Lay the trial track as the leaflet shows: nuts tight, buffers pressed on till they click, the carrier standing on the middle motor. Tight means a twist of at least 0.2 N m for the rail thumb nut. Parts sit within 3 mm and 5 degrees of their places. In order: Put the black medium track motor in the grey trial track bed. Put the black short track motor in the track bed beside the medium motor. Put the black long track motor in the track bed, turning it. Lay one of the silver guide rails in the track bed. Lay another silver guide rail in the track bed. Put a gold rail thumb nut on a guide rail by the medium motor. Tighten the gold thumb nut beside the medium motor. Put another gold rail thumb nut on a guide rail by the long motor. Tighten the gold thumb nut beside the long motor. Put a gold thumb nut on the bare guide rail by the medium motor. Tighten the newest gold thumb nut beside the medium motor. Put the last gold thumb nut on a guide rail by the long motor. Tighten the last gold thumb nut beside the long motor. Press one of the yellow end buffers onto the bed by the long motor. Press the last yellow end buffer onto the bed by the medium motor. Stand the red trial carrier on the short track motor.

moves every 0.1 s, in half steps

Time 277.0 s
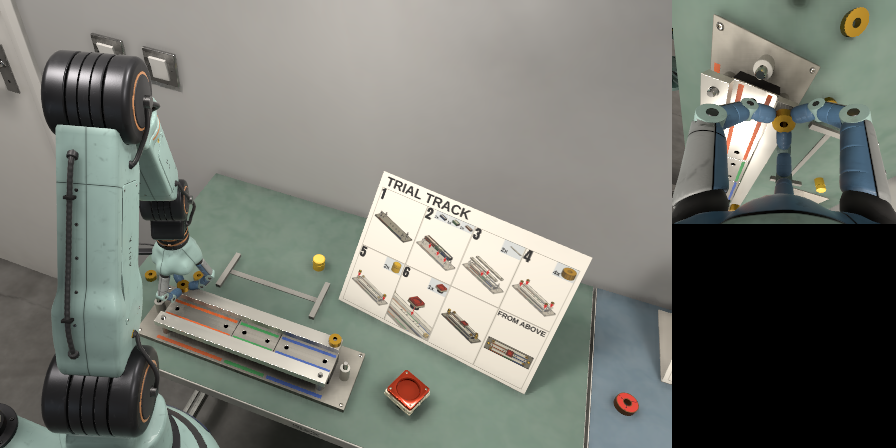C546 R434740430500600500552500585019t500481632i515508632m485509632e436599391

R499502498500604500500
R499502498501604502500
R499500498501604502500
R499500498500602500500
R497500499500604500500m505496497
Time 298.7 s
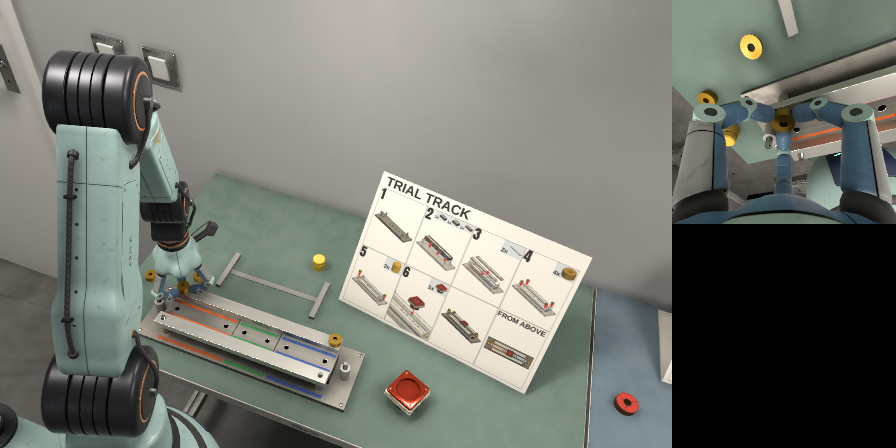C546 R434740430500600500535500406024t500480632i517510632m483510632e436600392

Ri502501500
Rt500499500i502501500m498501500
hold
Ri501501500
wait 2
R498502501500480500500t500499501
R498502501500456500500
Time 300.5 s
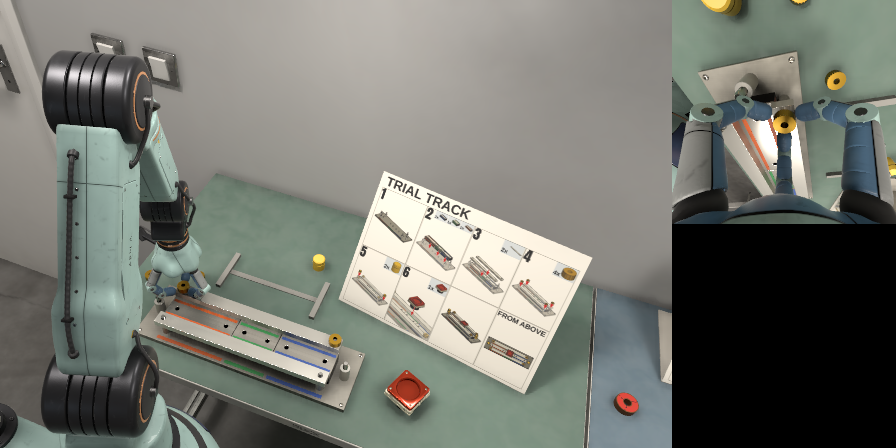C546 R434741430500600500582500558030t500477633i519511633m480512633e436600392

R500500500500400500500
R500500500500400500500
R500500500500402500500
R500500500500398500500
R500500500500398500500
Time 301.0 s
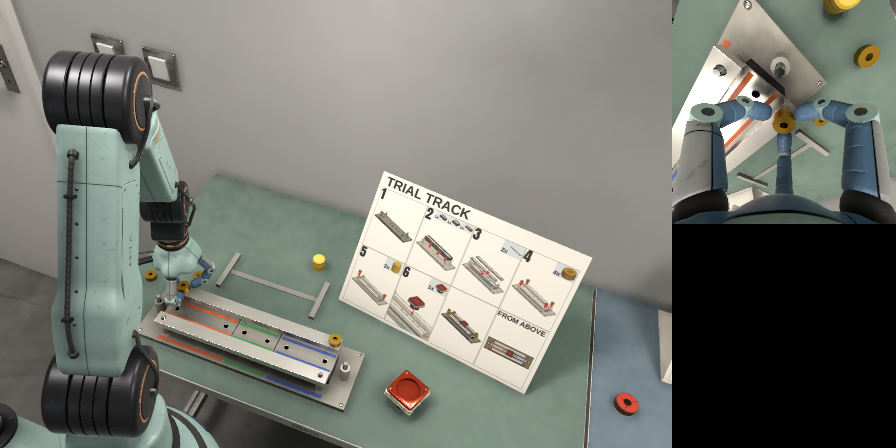C546 R434741430500600500502500600030t500477633i519511633m480512633e436600392

R500500500500400500500
R500500500500400500500
R500500500500398500500
R500500500500398500500
R500500500500398500500
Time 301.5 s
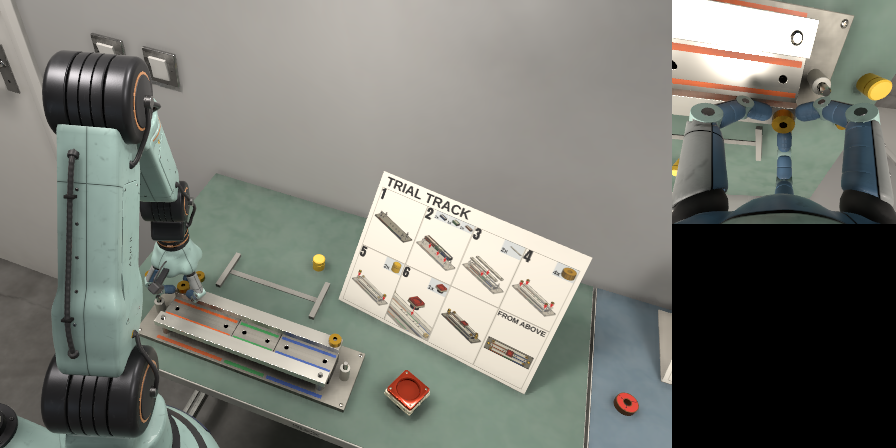C546 R434741430500600500420500559030t500477633i519511633m480512633e436600392

R500500500502400499500
R500500500502400499500
R500500500499400498500
R500500500499398498500
R500500500500398500500
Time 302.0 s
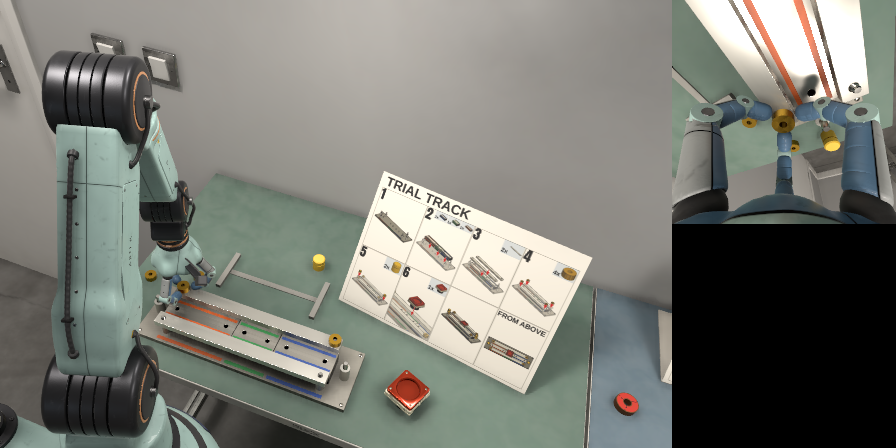C546 R434741430500600500405500469030t500477633i519511633m480512633e436600392

R500500500500402500500
R502500499500400500500
R500500500500402500500
R500500500500420500500
R500500500500442500500
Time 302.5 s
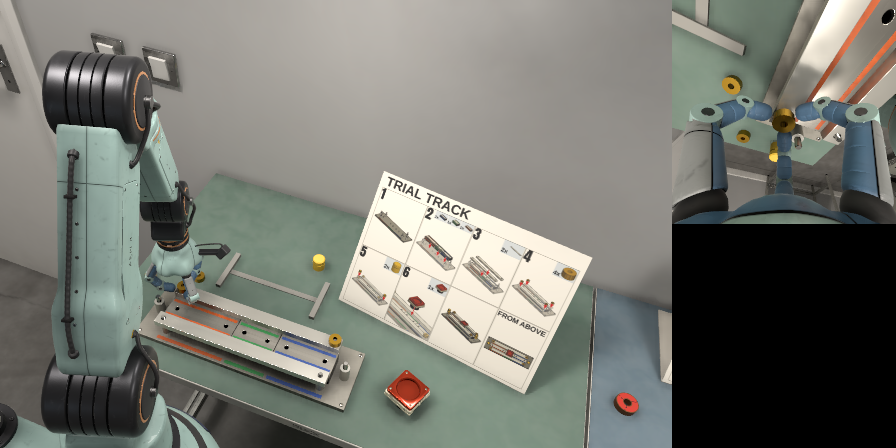C546 R434741430500600500463500407030t500477633i519511633m480512633e436600392

R500500500500470500500
hold
R500502500
hold
hold
Rt500506500i496497500m504497500
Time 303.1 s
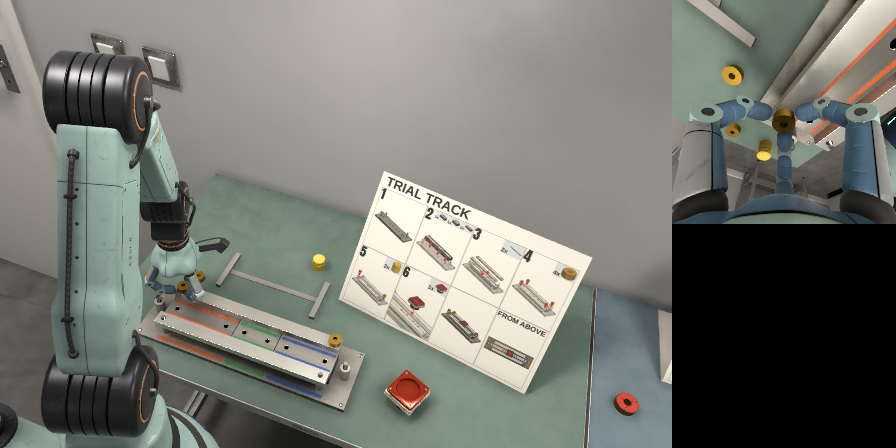C546 R434741430500600500476500403029t500477633i519511633m481512633e436600392

hold
Ri496498500m504497500
Rt500499499i499500500m504497500
Rt500500499m501500500
Rt500502498i497498498m503499498
Rt500505497i494496496m505497496
Rt500503498i495497497m504498497
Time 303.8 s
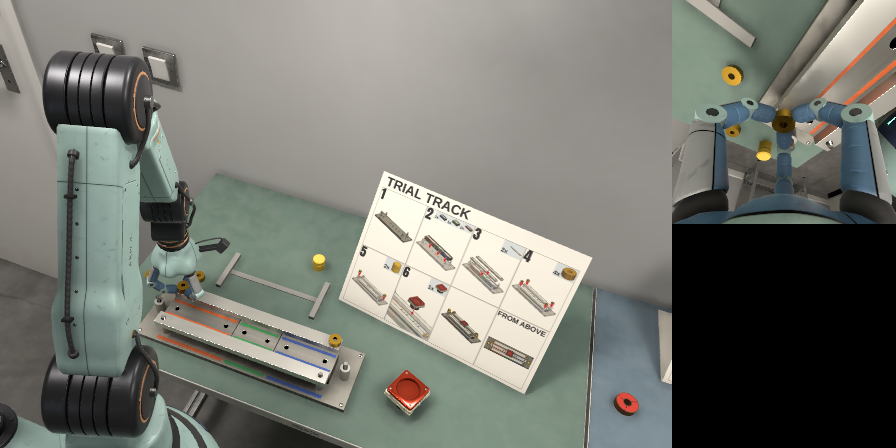C546 R434741430500600500476500403019t500482632i516509632m485508632e436600392

hold
Ri496498498
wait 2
R500500500500520500500
R500500500500544500500
R500500500500570500500
R500500500500590500500
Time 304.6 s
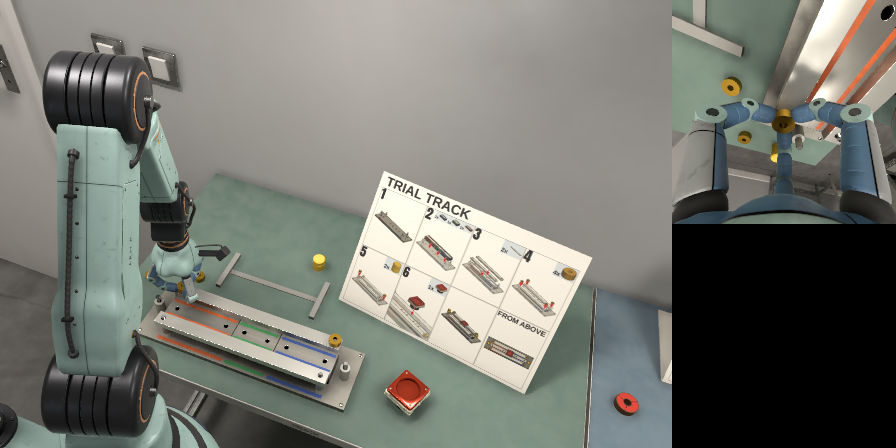C546 R434741430500600500448500415020t500482632i516509632m486509632e436600392

R502500499500600500500
R502500499500600500500t500503499i495498498m504496498
R500498500500600500500i494498497m505496497
R500500500500602500500t500504499m505495497
R502500499500600500500t500504498
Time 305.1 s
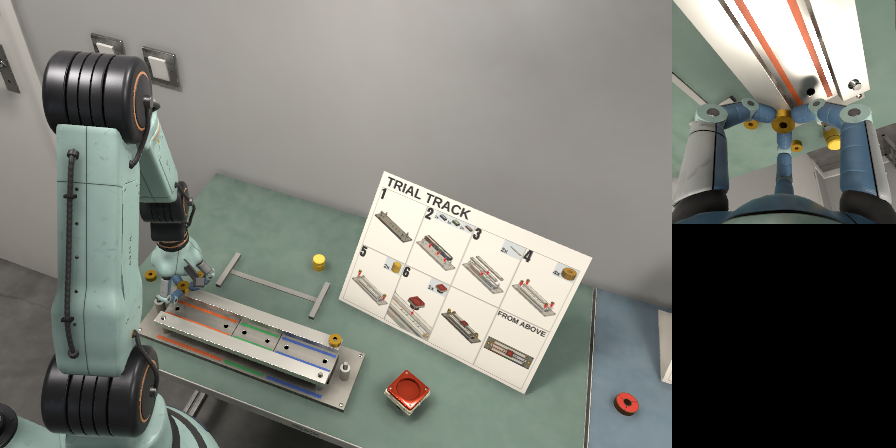C546 R434741430500600500400500493019t500482632i515509632m485509632e436600392

R502500499500600500500
R500500500501600502500
R500500500501598502500
R501500497500600500500
R499500498500602500500
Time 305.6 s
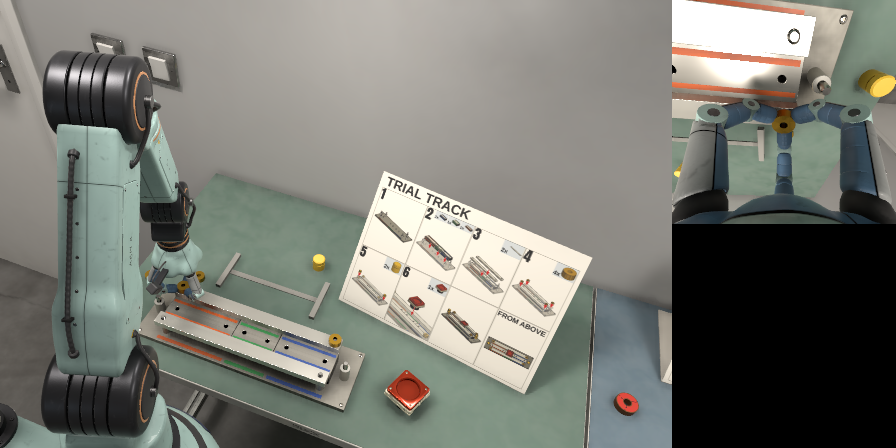C546 R434741430500600501435500576019t500483632i515509632m485509632e436600392

R501500497500602500500
R501498497499602503500
R499498498501600502500
R499500498500600500500
R499500498500600500500
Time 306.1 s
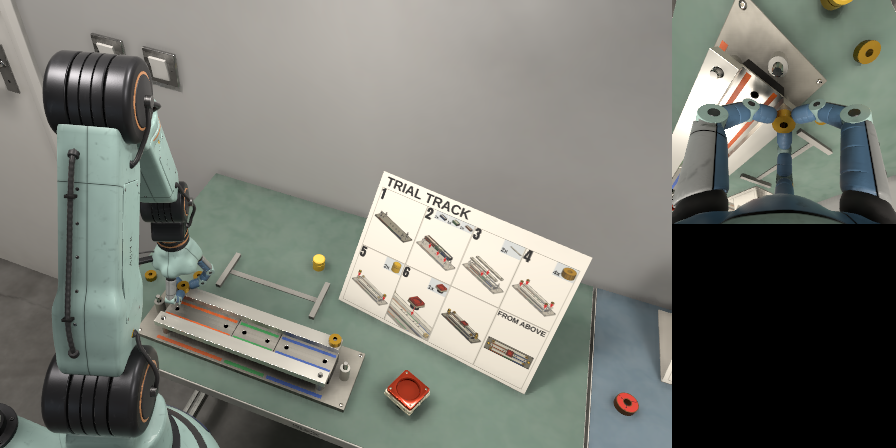C546 R434741430500600500524500597019t500483632i515509632m485509632e436600392

R499500498500600500500
R499500498500600500500
R499500498501602502500
R499500498501602502500
R499500498500602500500
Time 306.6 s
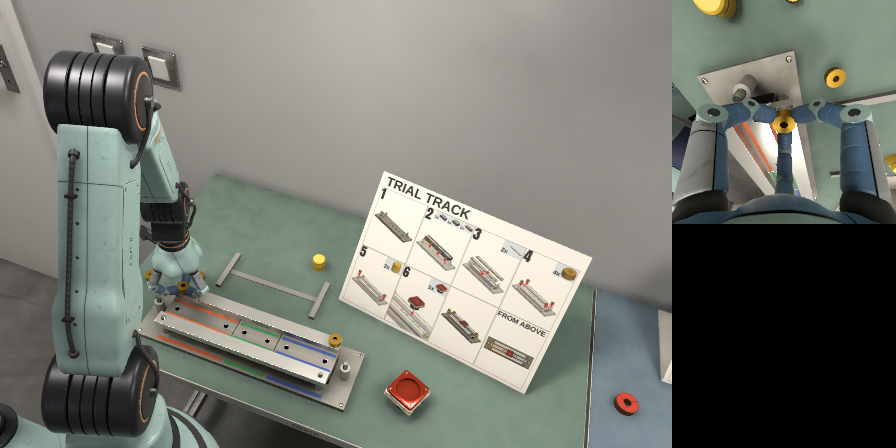C546 R434741430500600501593500537019t500483632i515509632m486509632e436600392

R497500499500600500500
R497500499500602500500
R499500498500600500500
R497500499500600500500
R497500499500600500500
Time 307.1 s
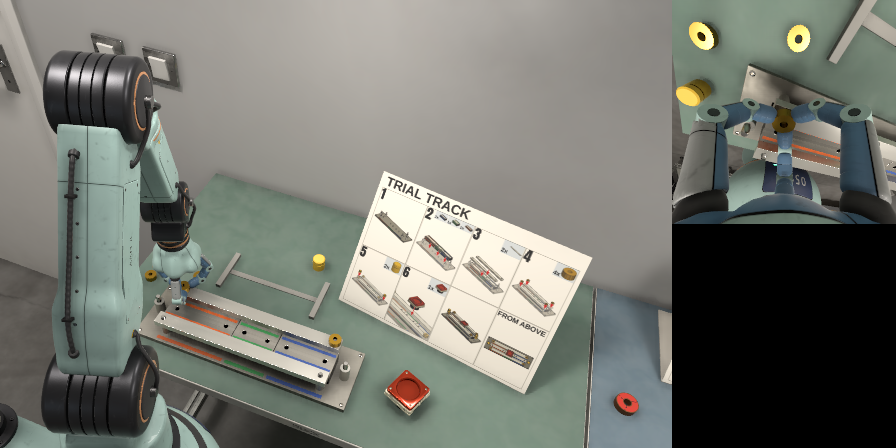C546 R434741430500600500584500446019t500482632i515509632m486509632e436600392

R500500500500598500500
R500500500500580500500i493499497m504494496
R500500500500556500500
R500498500500530500500t500502498i496500498m502495497
Rt500502499m502496498
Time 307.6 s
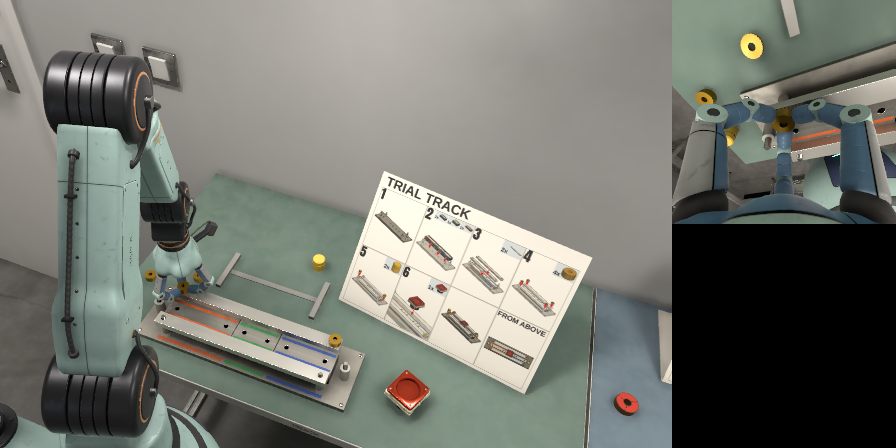C546 R434741430500600500536500407019t500482632i515509632m485508632e436600392

R498500501500502500500m503496497
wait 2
Rm503497498
Rt500501499i499500499m501499499
Rt500499500i501500500m499500500
Rt500496500i503502500m497501500
R500500500t500496500i503502500m496502500
hold
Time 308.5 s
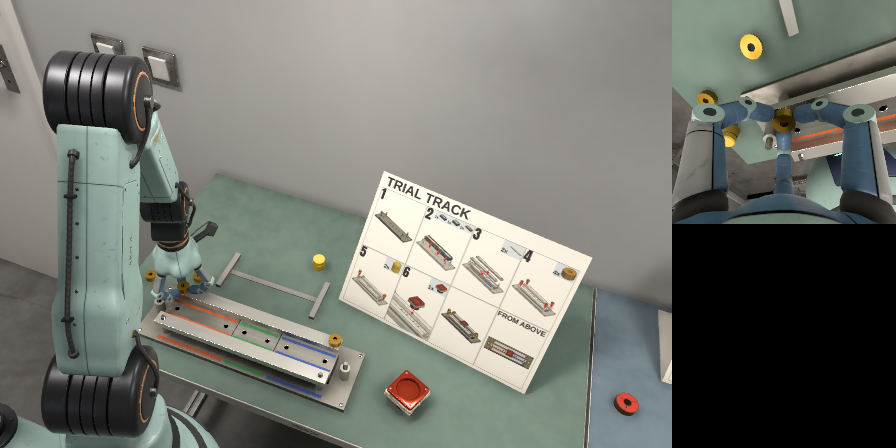C546 R434741430500600500535500406025t500479632i517511632m483510632e436600392

hold
Ri501500500m499501500
hold
hold
R500500500500478500500
R500500500500454500500
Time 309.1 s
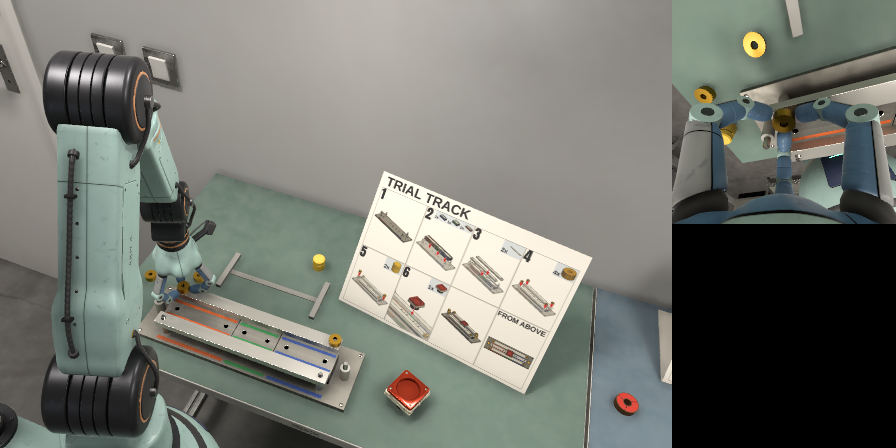C546 R434741430500600500546500411029t500477632i519512632m481511632e436600392

R500500500500430500500
R500500500500410500500
R500500500500400500500
R500500500500398500500
R500500500500400500500i501500500m499500500
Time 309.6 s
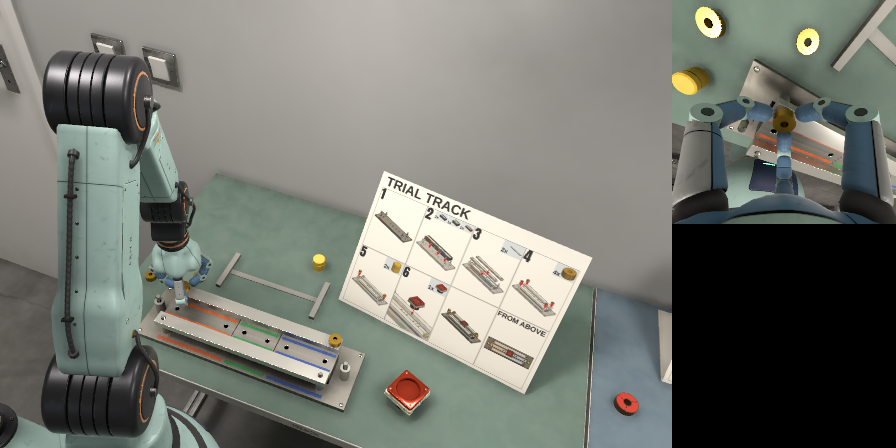C546 R434741430500600500597500476029t500477632i519512632m480511632e436600392

R500500500500400500500
R500500500500400500500
R501500502500398500500m503502500
R501500504500396500500m503502500
R502500506500398500500t500499501i500499500m505505500
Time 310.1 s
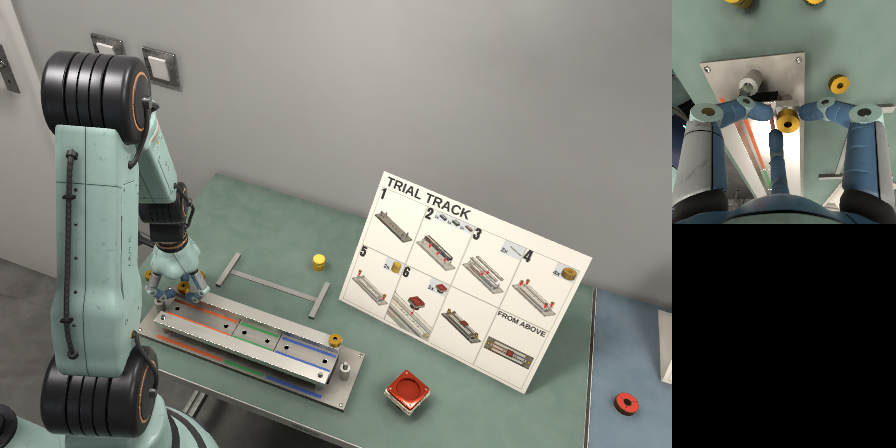C546 R434741429500600500576500565033t500478632i521516633m475501632e435600392

R502500506501398502500m506508500
R503500507501398502500i497494499m507512501
R501502502500398500500i498497499m501504500
R499500498502398499500
R499500498500398500500
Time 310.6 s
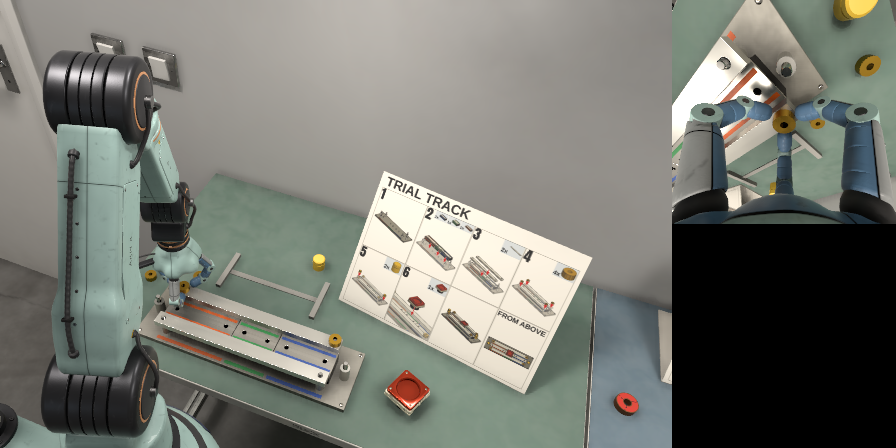C546 R434741430500600501492499600029t500477633i519511632m481512632e436600392

R500500500499400498500i500501500m499500501
R501500502499398498500
R501500502500398500500
R502500506501398502500t500503499
R504500511503396501500t500504498m502499499
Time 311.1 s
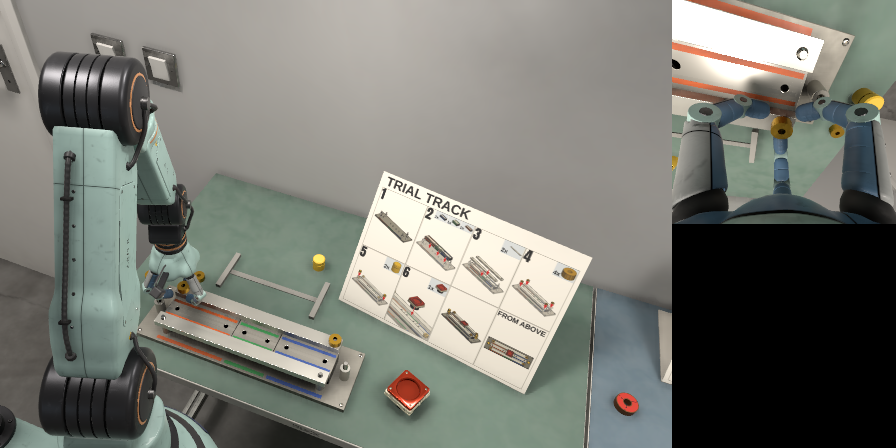C546 R433741427500600499415500553037t500475634i519512632m470510634e436600392

R507500519502398499500t500505497m508499498
R506500526502394499500i500499500m504508500
R505500535504390500500t500504497i497498498m512509499
R504500543504388500500t500504497i494496497m520510499
R494498552504384499500m524511499
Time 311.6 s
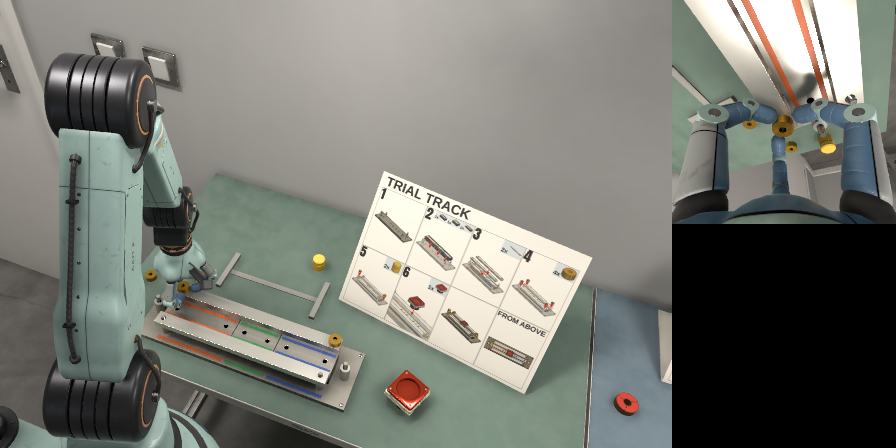C546 R435741430499600502406500465028t500482631i516509630m472512634e436599391

R489504515494384496500m512502496
R497500499499390498500t500495502i504503502m505499499
R501500497500400500500t500495502i503503502
R501500502500418500500t500495502i504503503
R499500503500440500500t500498500i502501501
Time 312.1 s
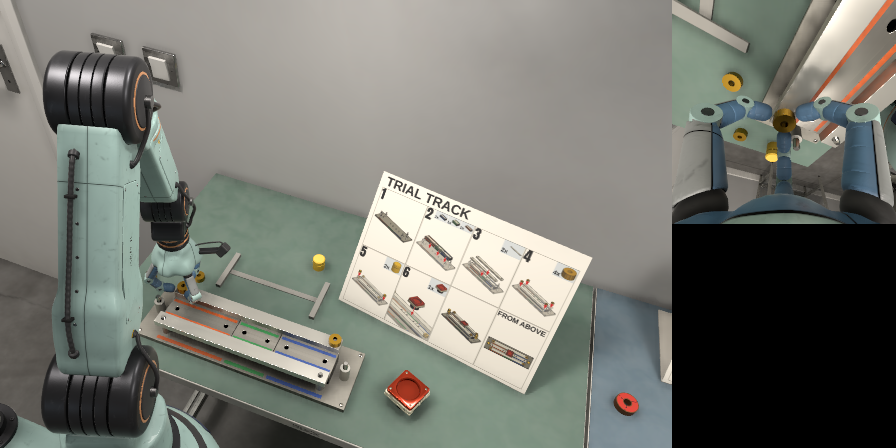C546 R434741431500600500468500405031t500476633i519512632m480512632e436600392

R500500500500468500500
R502502499t500501499
R502502499t500501500
hold
hold
Rt500505501i496498501m504498501
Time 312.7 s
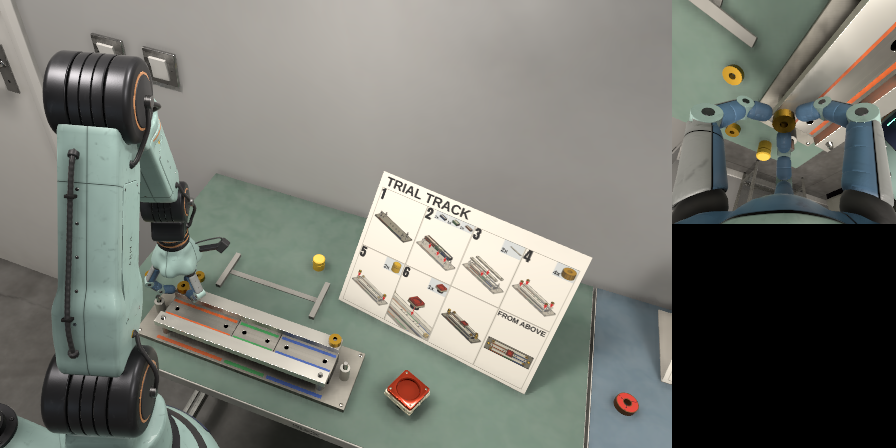C546 R434741430500600500477500403030t500477632i519511632m480512632e436600392

Rt500505500
hold
Rt500499499i496497500m504497500
Rt500499500i500499500m504497500
Rm502499500
Rt500502499i497499498m502499498
Rt500504498i494497497m504498497
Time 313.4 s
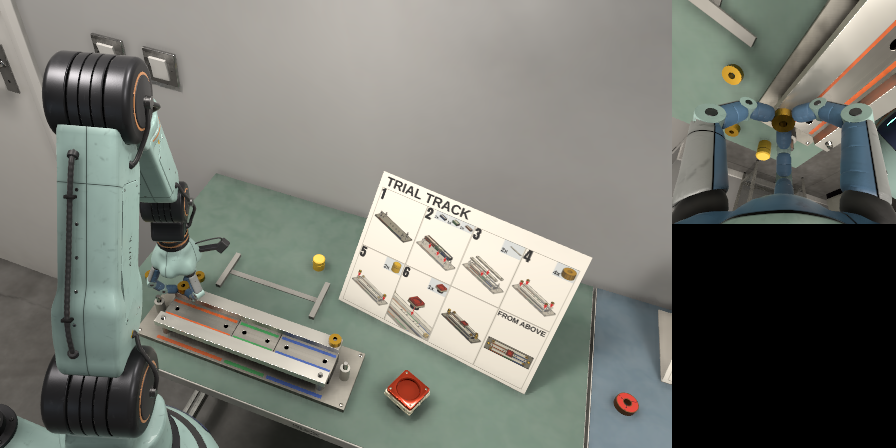C546 R434741430500600500477500403021t500480633i516509632m485508632e436600392

Rt500505497i493496496m506497496
hold
hold
Ri494497497
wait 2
R500500500500520500500
R500500500500546500500
R500500500500572500500
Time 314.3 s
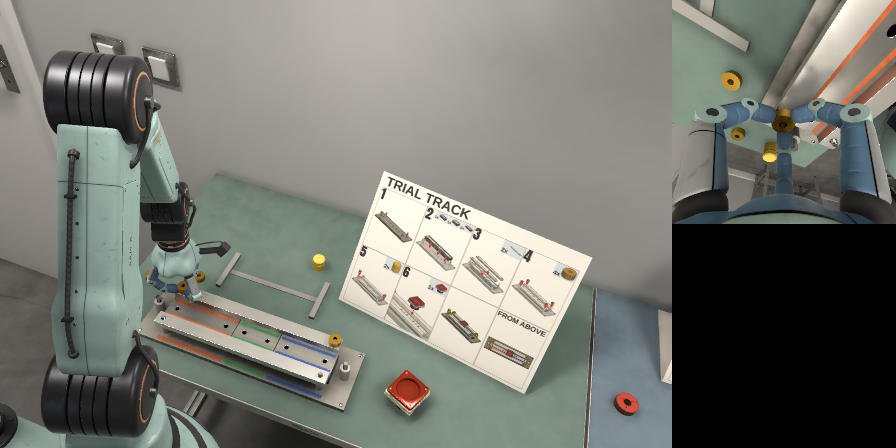C546 R434741430500600500461500408019t500482632i515508632m486509632e436600392

R501500502500590500500
R501500502500600500500
R500500500500602500500
R500500500500600500500m505496497
R500500500500602500500
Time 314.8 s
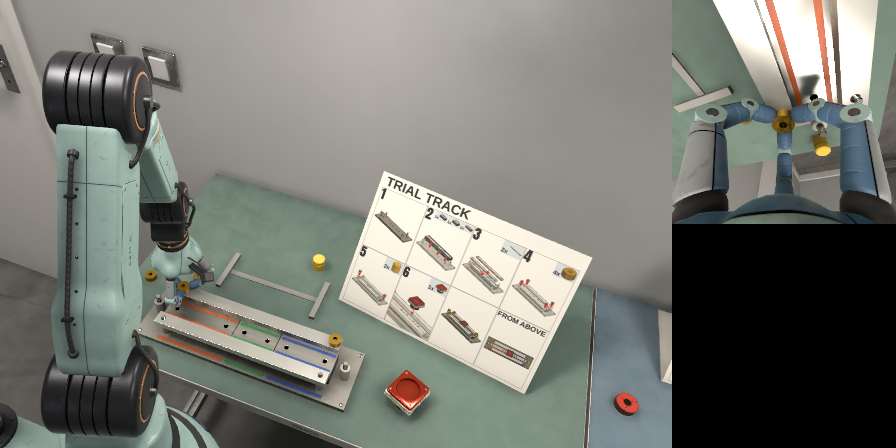C546 R434741430500600500404500473019t500482632i515508632m486509632e436600392

R500500500501602502500
R500500500501602502500i493498497
R502500499498600501500
R501500497498600501500
R501500497500600500500
